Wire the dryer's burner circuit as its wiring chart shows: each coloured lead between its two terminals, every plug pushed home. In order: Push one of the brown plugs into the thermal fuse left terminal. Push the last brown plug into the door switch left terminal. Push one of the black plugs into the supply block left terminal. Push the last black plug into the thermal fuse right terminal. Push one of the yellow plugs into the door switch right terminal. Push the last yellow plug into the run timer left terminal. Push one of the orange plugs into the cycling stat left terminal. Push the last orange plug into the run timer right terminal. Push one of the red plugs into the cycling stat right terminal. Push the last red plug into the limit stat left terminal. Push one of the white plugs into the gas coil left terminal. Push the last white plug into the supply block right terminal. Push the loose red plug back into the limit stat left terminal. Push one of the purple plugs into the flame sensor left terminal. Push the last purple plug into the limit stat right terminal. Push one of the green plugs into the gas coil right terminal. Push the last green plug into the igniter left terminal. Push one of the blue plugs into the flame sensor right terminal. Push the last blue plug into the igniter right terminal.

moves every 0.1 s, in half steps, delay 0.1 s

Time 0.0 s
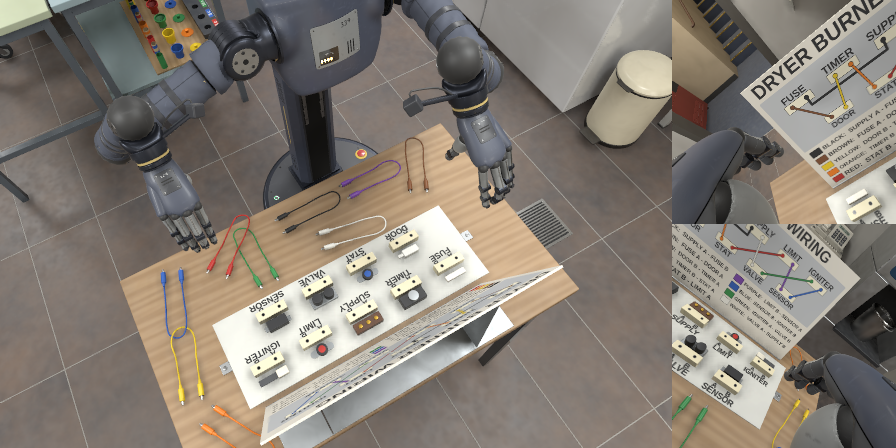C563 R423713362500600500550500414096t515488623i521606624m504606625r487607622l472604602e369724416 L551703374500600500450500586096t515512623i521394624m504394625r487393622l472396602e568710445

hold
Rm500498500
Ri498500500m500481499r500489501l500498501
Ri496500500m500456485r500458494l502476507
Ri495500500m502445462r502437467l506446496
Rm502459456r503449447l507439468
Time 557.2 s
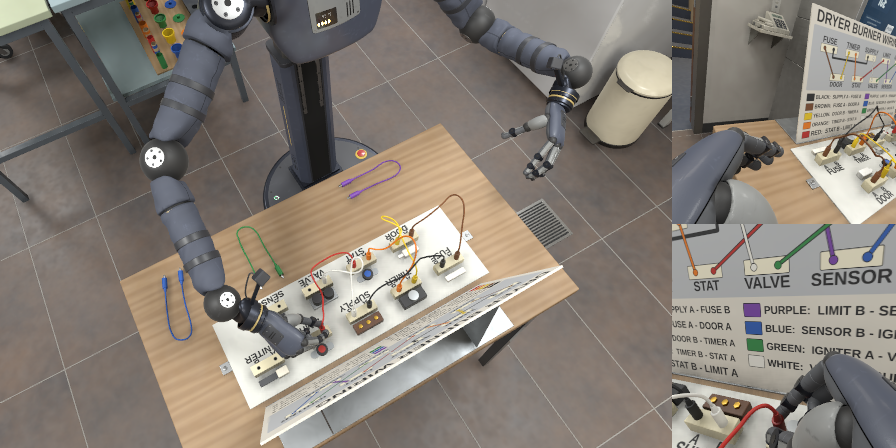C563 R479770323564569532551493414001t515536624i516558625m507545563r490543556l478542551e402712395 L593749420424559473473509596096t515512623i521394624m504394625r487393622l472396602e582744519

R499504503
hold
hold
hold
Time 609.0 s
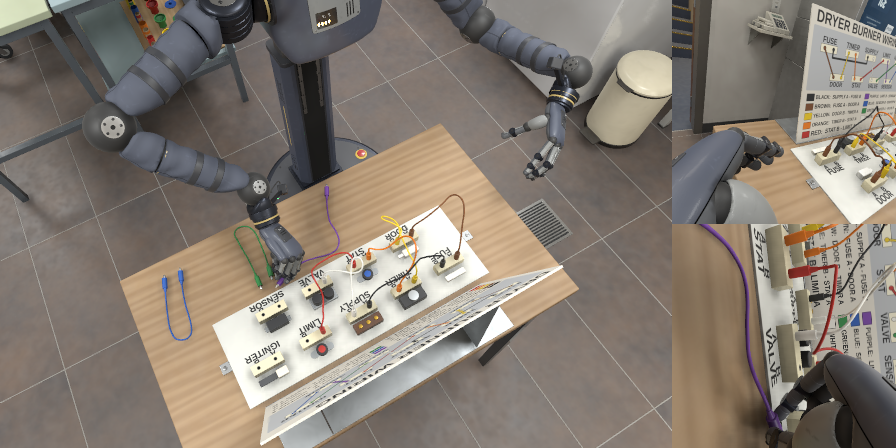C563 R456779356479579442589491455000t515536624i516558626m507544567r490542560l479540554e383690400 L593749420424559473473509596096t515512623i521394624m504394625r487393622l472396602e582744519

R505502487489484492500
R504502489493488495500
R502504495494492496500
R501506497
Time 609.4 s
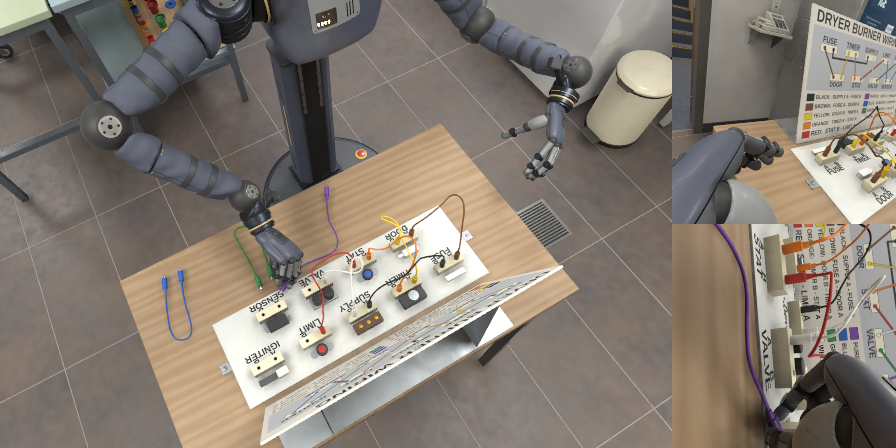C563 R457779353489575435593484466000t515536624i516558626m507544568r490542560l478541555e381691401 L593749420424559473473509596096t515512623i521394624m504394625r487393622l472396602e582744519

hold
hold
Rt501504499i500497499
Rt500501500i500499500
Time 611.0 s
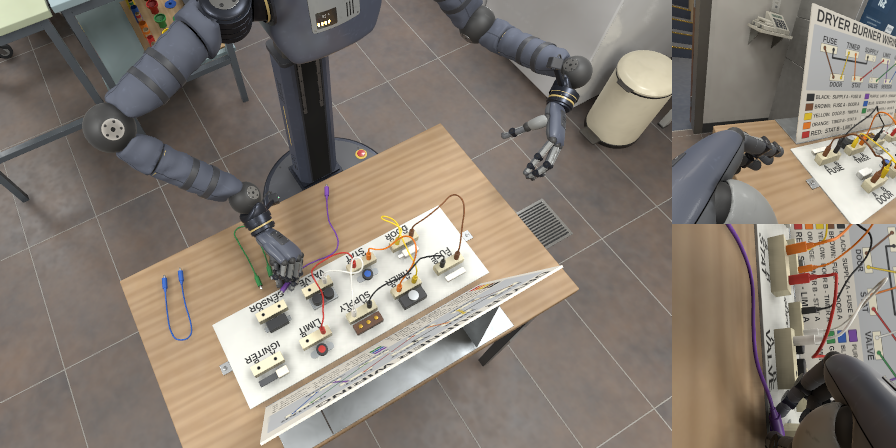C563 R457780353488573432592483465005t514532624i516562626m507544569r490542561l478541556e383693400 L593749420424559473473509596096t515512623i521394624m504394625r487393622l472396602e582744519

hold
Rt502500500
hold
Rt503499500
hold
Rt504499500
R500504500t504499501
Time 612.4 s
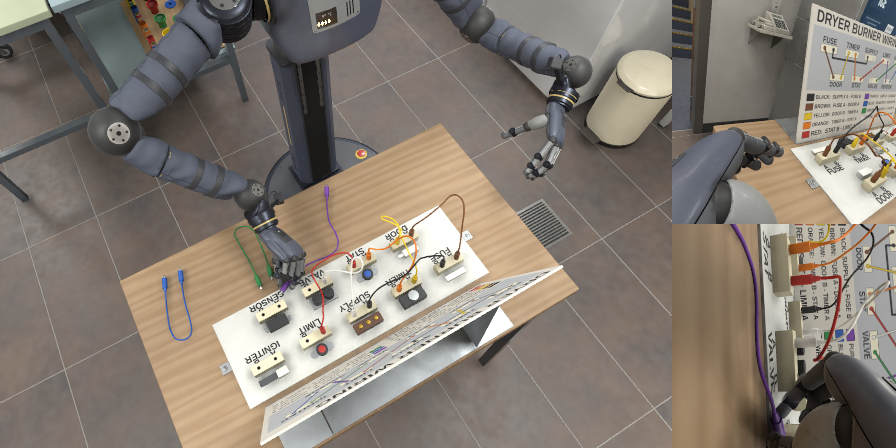C563 R458781354486571431591482463003t513534625i516560625m506544574r490540565l479539559e384694399 L593749420424559473473509596096t515512623i521394624m504394625r487393622l472396602e582744519

Rt502503500i500499500m500500501
Rt502505498i501496498m500500499r500500499l500500499
Rt503509497i502492497m500500497r500500497l500500497
Rt503508497l501500497
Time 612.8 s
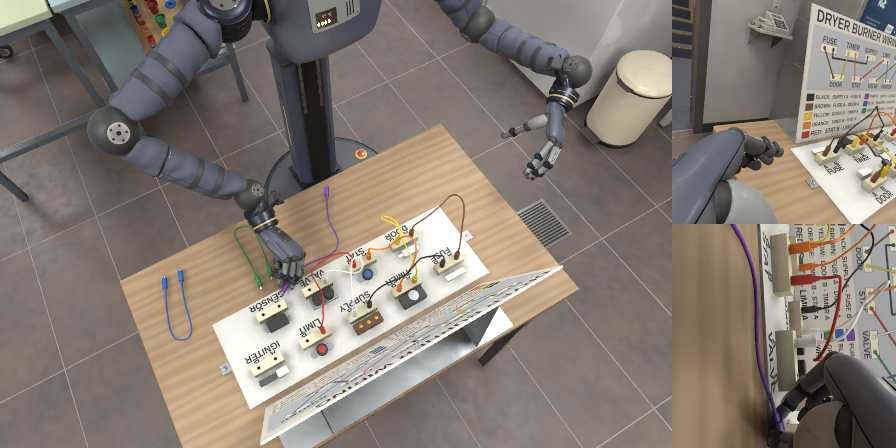C563 R458781354486571431591482463001t513536625i516560625m506544574r490540566l479539559e384694399 L593749420424559473473509596096t515512623i521394624m504394625r487393622l472396602e582744519

Rt502508498i501492498m500500497r500500497
Rm500500497r500500497l501501497
hold
Rm500500497r500500497
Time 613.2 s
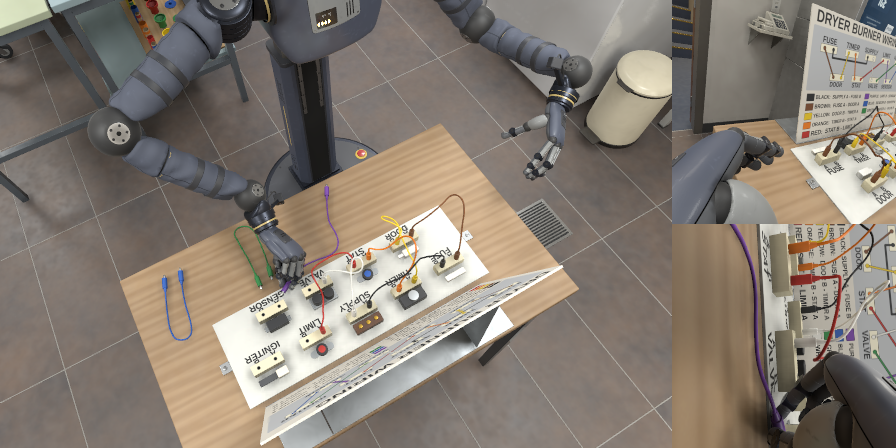C563 R458781354486571431591482463000t514536624i516559626m506544570r490540561l479540555e384694399 L593749420424559473473509596096t515512623i521394624m504394625r487393622l472396602e582744519

Rm500500497r500500497l500500498
hold
R497502499m500500497r500501498l500501498
R494492496504502498500
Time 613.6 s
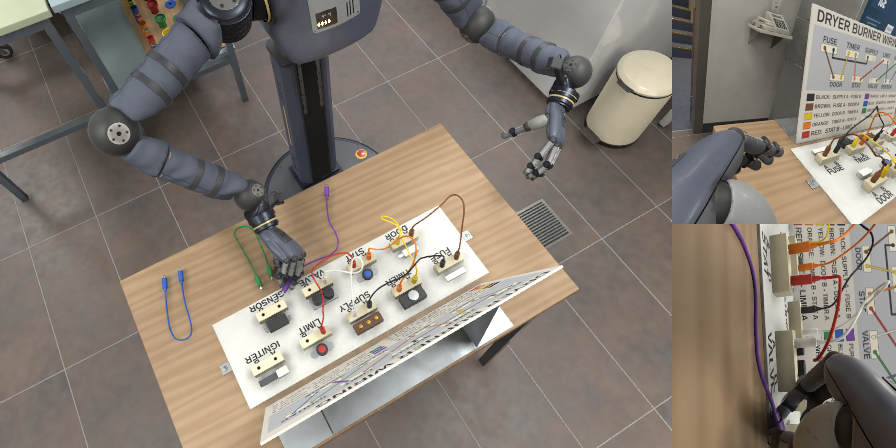C563 R458781354486571431591482463000t514536624i516559626m506544567r491540558l479540553e384694399 L593749420424559473473509596096t515512623i521394624m504394625r487393622l472396602e582744519

R490482494508502494500m500500497l500501499
R488476493514504487500t501506498r499501499l500501499
R486476493518506482500t501504499i501495499m500500499r499501500l500500501
R487478491521508479500m500500502r499501501
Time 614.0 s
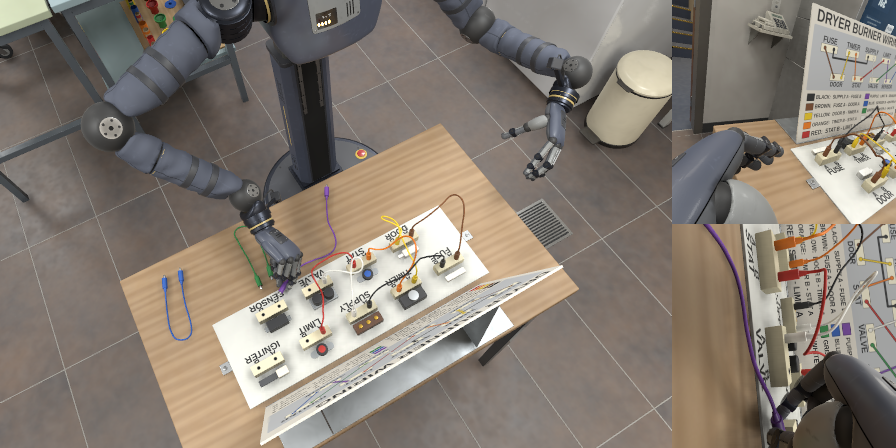C563 R455777353491578439588478459001t514536625i516559626m506545564r490541557l479541552e379690403 L593749420424559473473509596096t515512623i521394624m504394625r487393622l472396602e582744519

R489482490523508478500r500500502l500499502
R489484490525508479500m500499503r500500502
R488484488523508478500
R486484489523508478500
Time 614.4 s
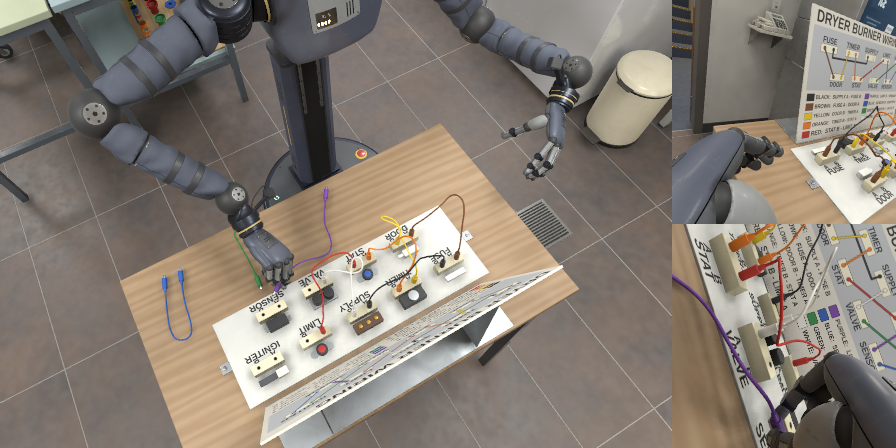C563 R454774351499587452583473450001t514535625i516559626m506544567r490541560l478540554e374687407 L593749419424559473473509596096t515512623i521394624m504394625r487393622l472396602e582744519

R487486491524508480500
R491486491524508480500
R493488490523508478500
R494488487523508478500
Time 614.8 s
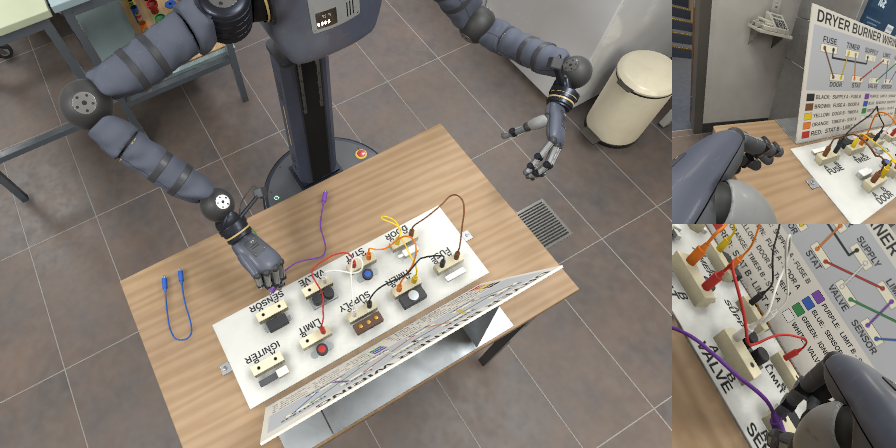C563 R452771350511594467575470441001t514535625i516559626m506543567r490542560l478540554e371685410 L593749420424559473473509596096t515512623i521394624m504394625r487393622l472396602e582744519

R494490487523508478500
R496488487523508478500
R495490489524508480500
R497490488524508480500
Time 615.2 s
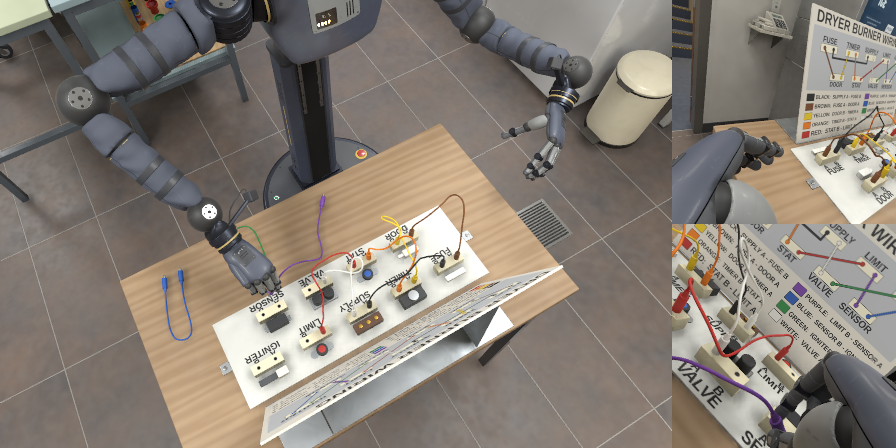C563 R451769348527595484565470430001t514535625i516559626m506543567r490542560l478540554e371684411 L593749420424559473473509596096t515512623i521394624m504394625r487393622l472396602e582744519

R497490488523508478500
R497492488523508478500
R497494488524508480500
R500494487524508480500
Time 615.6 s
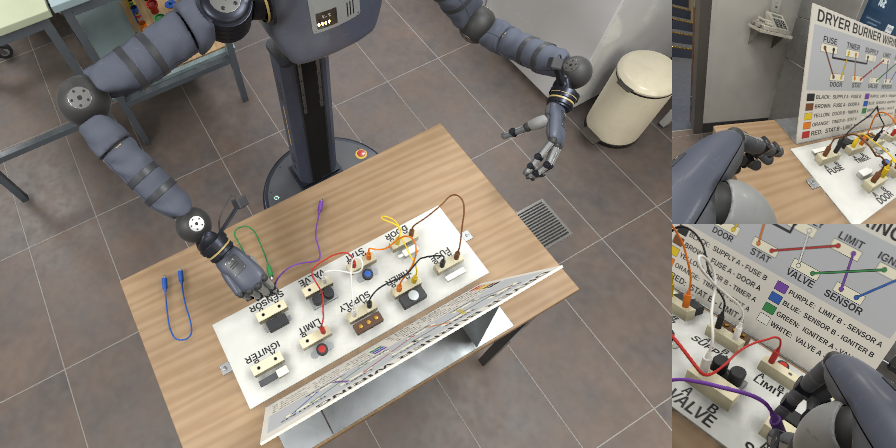C563 R451767346539592496557473423001t514535625i516559626m506543567r490542560l478540554e371686411 L593749420424559473473509596096t515512623i521394624m504394625r487393622l472396602e582744519

R499496485523508478500
R499498485523508478500
R500498487523508478500
R500496487523508478500e508516494
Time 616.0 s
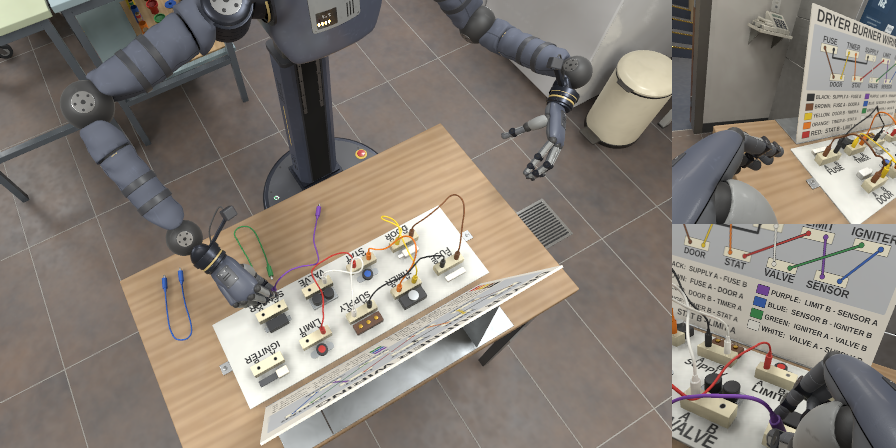C563 R452766343555583510547479414001t514535625i516558626m506543567r490542560l478540554e372688409 L593749420424559473473509596096t515512623i521394624m504394625r487393622l472396602e582744519

R500498487524508480500
R501502488522508481500
R503504488518508482500
R504510489513504489500
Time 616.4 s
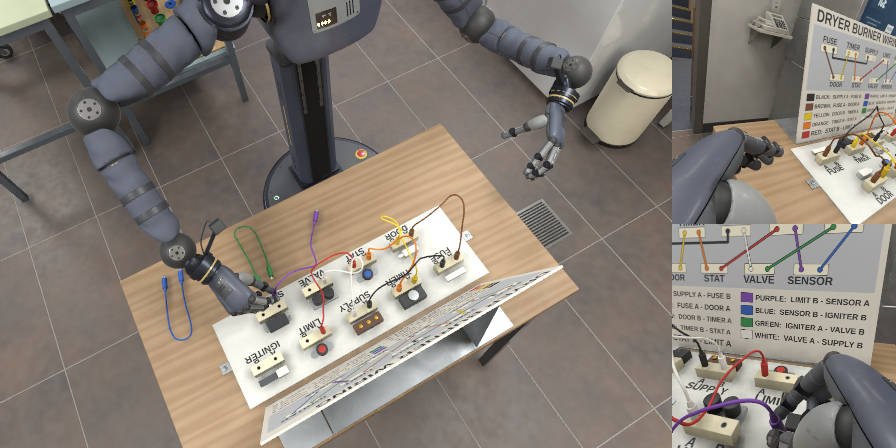C563 R452765341566573518540486410001t514535625i516558626m506543567r490542560l478540554e375691408 L593749420424559473473509596096t515512623i521394624m504394625r487393622l472396602e582744519

R504512489506502495500
R503510492
R501510493502502499500
R500506496
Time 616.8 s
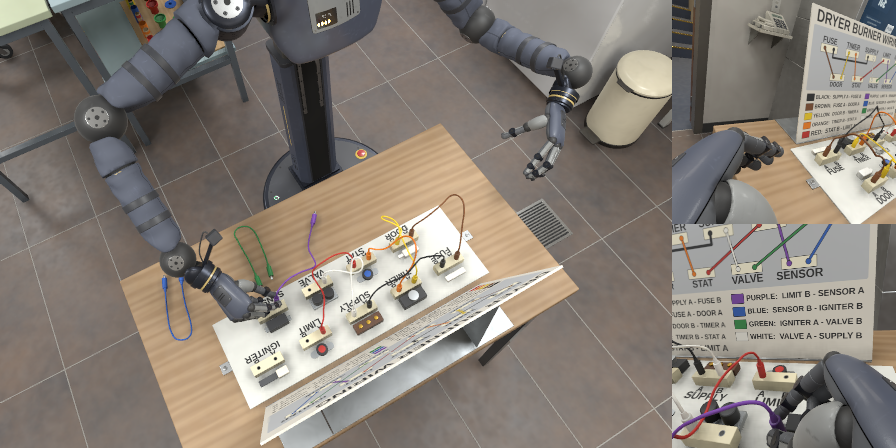C563 R453768339569569521539489408001t514535625i516558626m506543567r490542560l478540554e377694406 L593749419424559473473508596096t515512623i521394624m504394625r487393622l472396602e582744519

R501504497501500497500
hold
hold
hold
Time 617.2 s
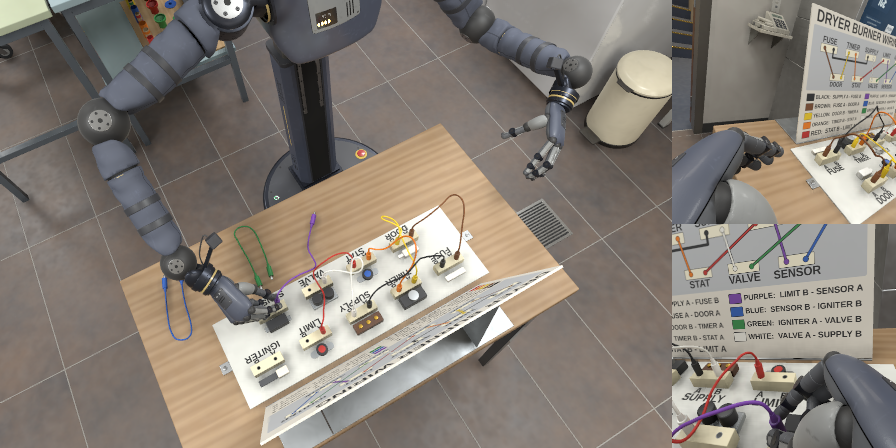C563 R453768338570568521538489408001t514535625i516558626m506543567r490542560l478540554e377694406 L593749419424559473473509596096t515512623i521394624m504394625r487393622l472396602e582744519

hold
hold
hold
hold
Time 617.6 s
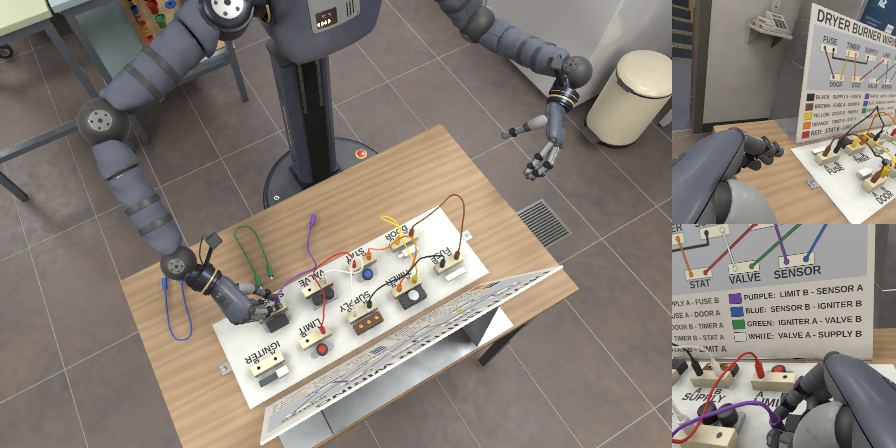C563 R453768338570568521538489408001t514535625i516558626m506543567r490542560l478540554e377694406 L593749420424559473473509596096t515512623i521394624m504394625r487393622l472396602e582744519

hold
hold
hold
hold
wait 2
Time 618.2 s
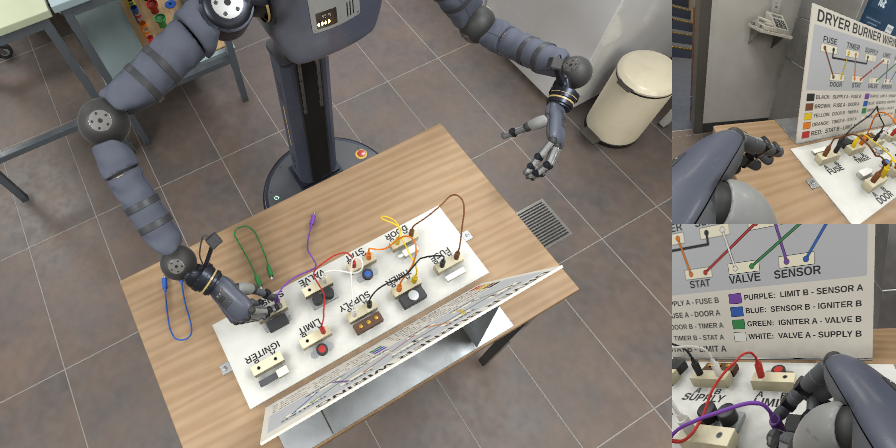C563 R453768338570568521538489408001t514535625i516558626m506543567r490542560l478540554e377694406 L593749420424559473473509596096t515512623i521394624m504394625r487393622l472396602e582744519

R500500500
hold
hold
hold
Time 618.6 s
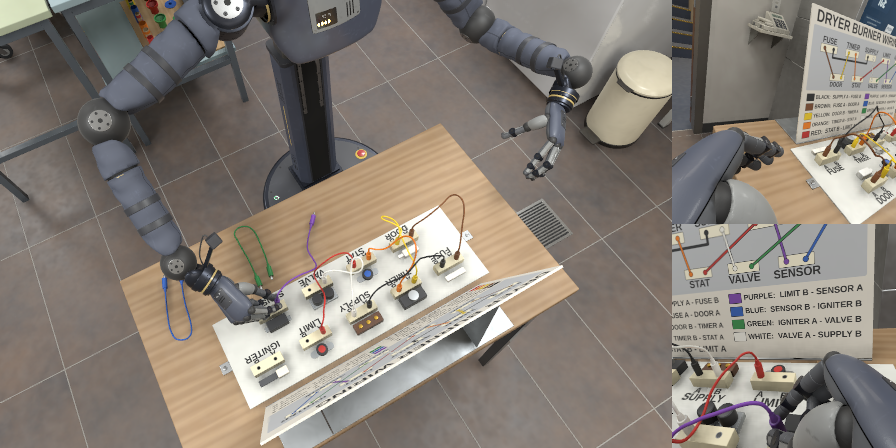C563 R453768338570568521538489408001t514535625i516558626m506543567r490542560l478540554e377694406 L593749420424559473473509596096t515512623i521394624m504394625r487393622l472396602e582744519

hold
hold
hold
R500502500503500501500
R503504501506500499500
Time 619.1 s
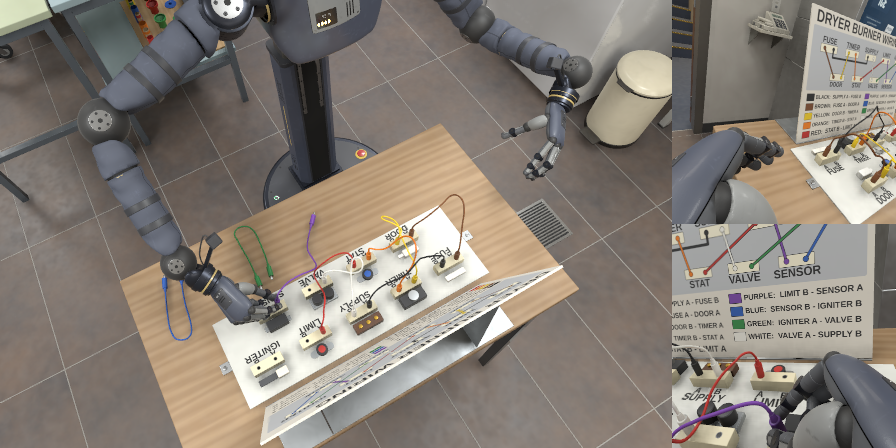C563 R453768338570568521538489408001t514535625i516558626m506543567r490542560l478540554e377694406 L593749420424559473473509596096t515512623i521394624m504394625r487393622l472396602e582744519

R503504501506502499500
R503504501504502500500
R501502502503500501500
hold
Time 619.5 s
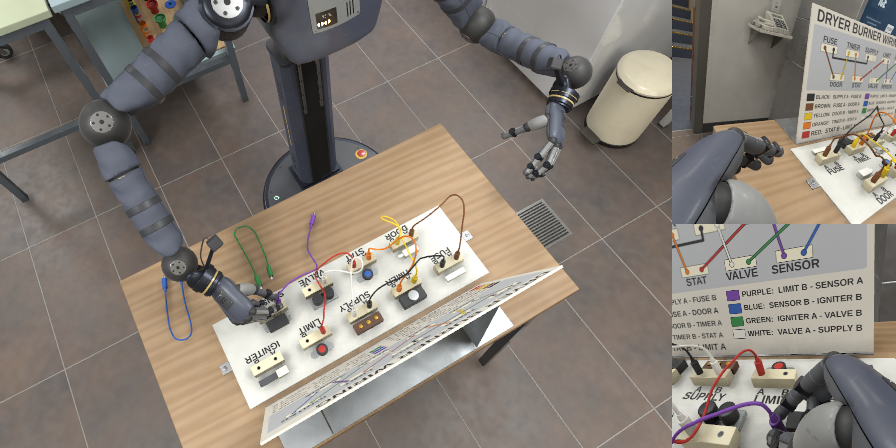C563 R454769339570567523538493408001t514535625i516558626m506543567r490542560l478540554e378695405 L593749420424559473473509596096t515512623i521394624m504394625r487393622l472396602e582744519

hold
hold
hold
hold
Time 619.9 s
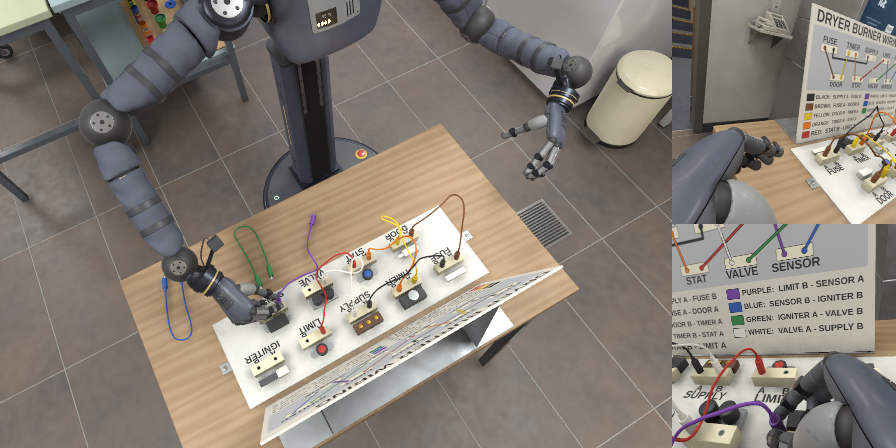C563 R454769339570567524538493408001t514535625i516558626m506543567r490542560l478540554e378694405 L593749420424559473473509596096t515512623i521394624m504394625r487393622l472396602e582744519

hold
R501502502
hold
R503502501
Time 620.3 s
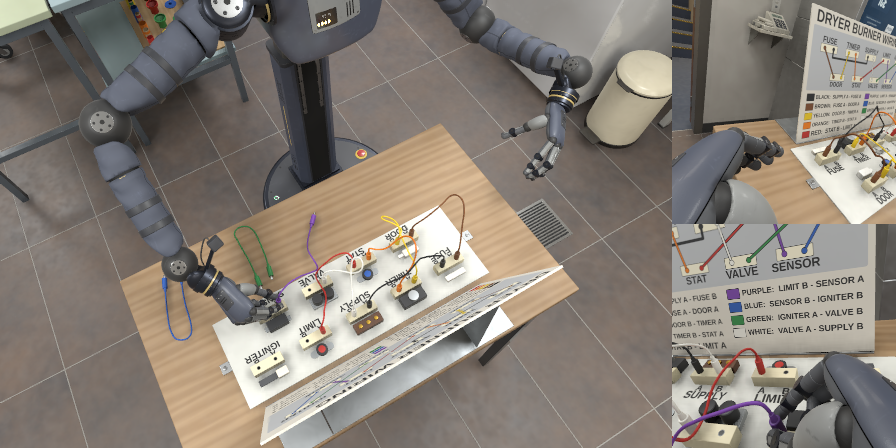C563 R454770339570567524538493408001t514535625i516558626m506543567r490542560l478540554e378695405 L593749420424559473473509596096t515512623i521394624m504394625r487393622l472396602e582744519

R502502499
R500502500
hold
hold
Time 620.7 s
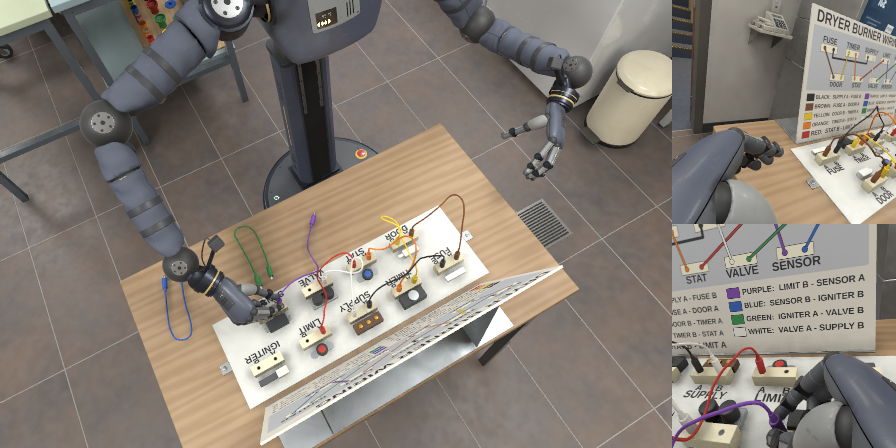C563 R454770339570567524538493408001t514535625i516558626m506543567r490542560l478540554e378695405 L593749420424559473473509596096t515512623i521394624m504394625r487393622l472396602e582744519

hold
R500502500
R497504499
R497504499
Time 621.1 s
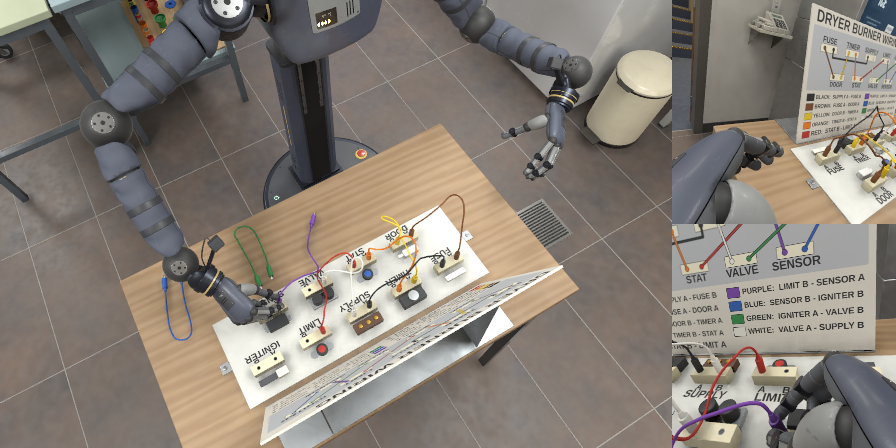C563 R454770339570567524538493408001t514535625i516558626m506543567r490542560l478540554e378695405 L593749420424559473473509596096t515512623i521394624m504394625r487393622l472396602e582744519

R497504499
R496504497
Rt500506498i501495498l500500501
Ri500494497
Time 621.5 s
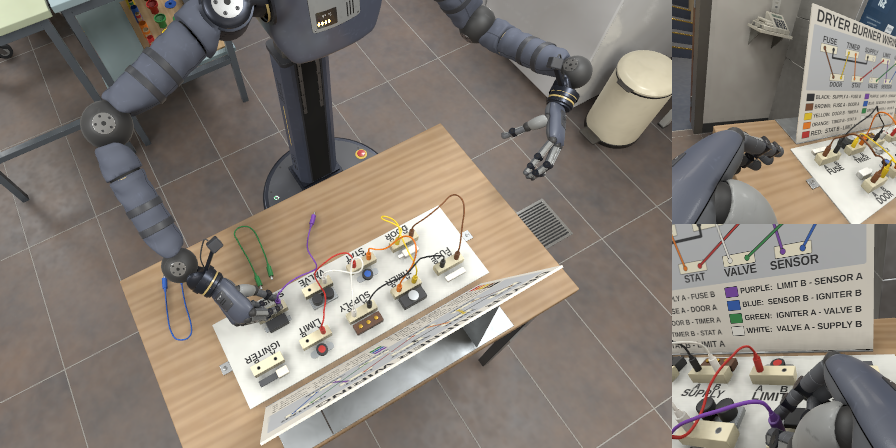C563 R453771339570567524538493408000t515535625i516558626m506543567r490542560l478540554e379695405 L593749420424559473473509596096t515512623i521394624m504394625r487393622l472396602e582744519

Rt499507498i501493497m500501499r500500499l500501500
Rt499508498m500501498r500500498l500501499
Ri501492498r500501498l500501498
Rm500500498r500501498
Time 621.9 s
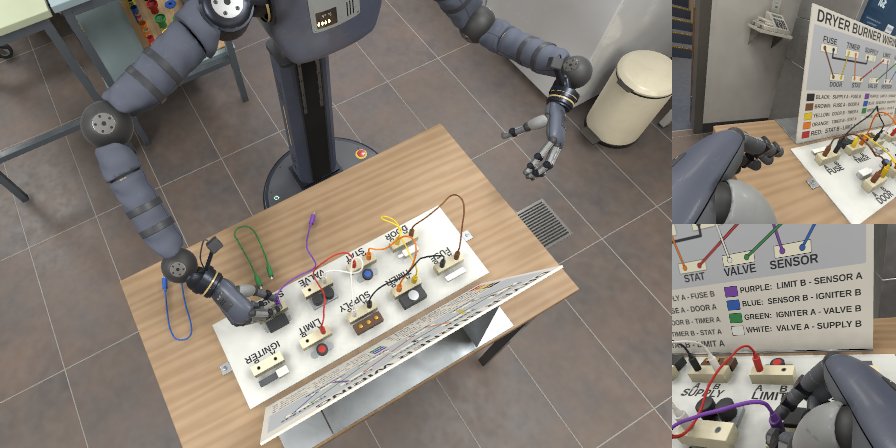C563 R453771339570567524538493408001t515536625i516558625m506545566r490542558l478541553e379695405 L593749420424559473473509596096t515512623i521394624m504394625r487393622l472396602e582744519

R499502498t499510497i501491497m500500498
R499504498t500515495i503486495l501500499
R499506498m500500498r500500499
R499506498t500516495
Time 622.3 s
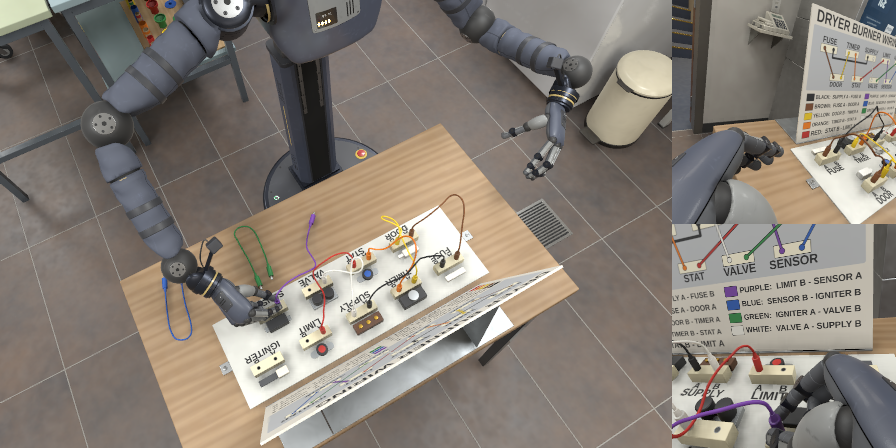C563 R453771339570567524538493408000t515536625i517557625m506545564r490542557l478541552e379696405 L593749420424559473473509596096t515512623i521394624m504394625r487393622l472396602e582744519

R499506498r500501499
R499508498
R499510498
hold
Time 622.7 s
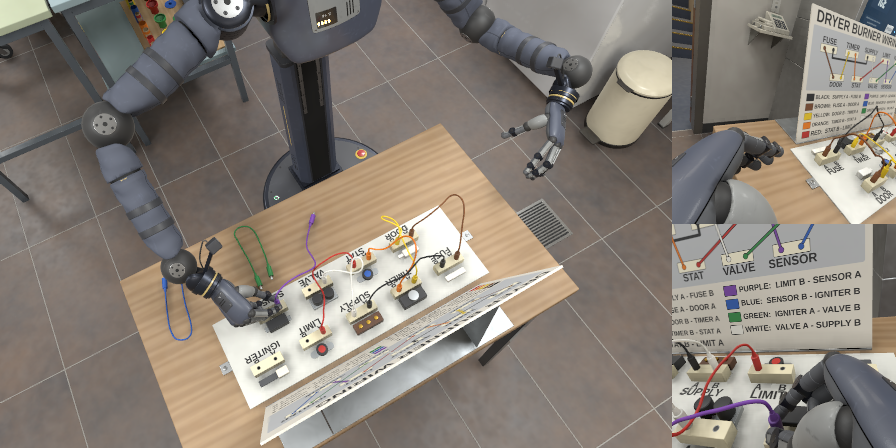C563 R453771338570567524538493408000t515536625i518558625m506545563r490543556l479541552e379696404 L593749420424559473473509596096t515512623i521394624m504394625r487393622l472396602e582744519

hold
hold
hold
R502508499
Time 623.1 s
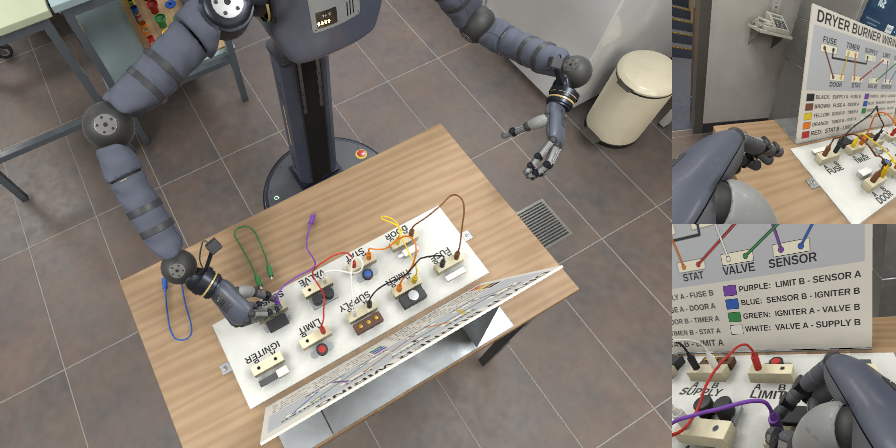C563 R453772338571567524538493408000t516536625i518558625m506545563r490543556l479541552e379696404 L593749420424559473473509596096t515512623i521394624m504394625r487393622l472396602e582744519

R504510498
R502514499
R500514500t498515494i501486494r500500499l500501499
R500514500
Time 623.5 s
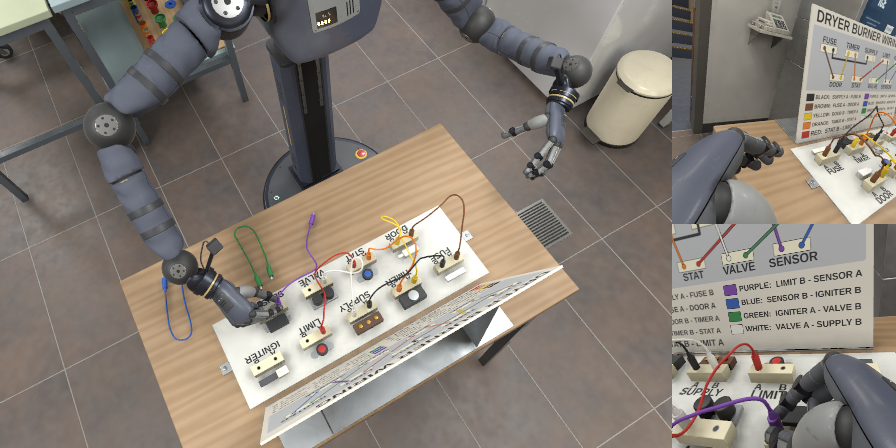C563 R453772338571567524538493408000t516536625i517558625m506545563r490543556l479542551e379697404 L593749420424559473473509596096t515512623i521394624m504394625r487393622l472396602e582744519

hold
hold
hold
hold
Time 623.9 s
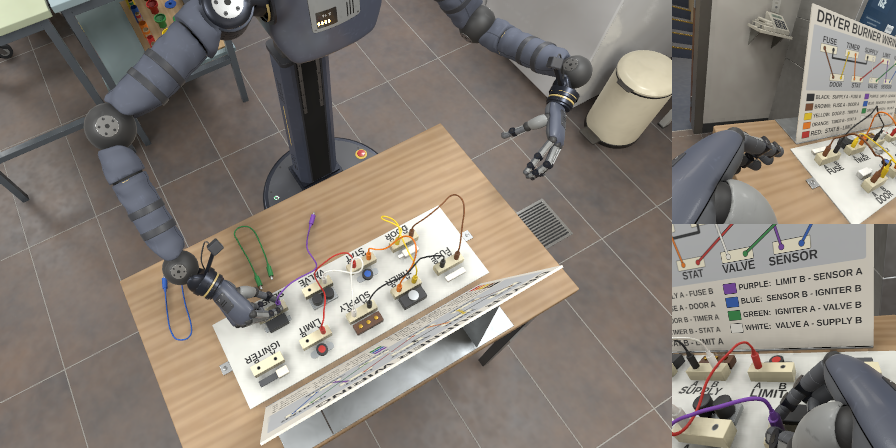C563 R453773338571567524538493408000t516536624i517557625m506545563r490543556l478542551e380697404 L593749420424559473473509596096t515512623i521394624m504394625r487393622l472396602e582744519

hold
Rt497515495
hold
R499510498
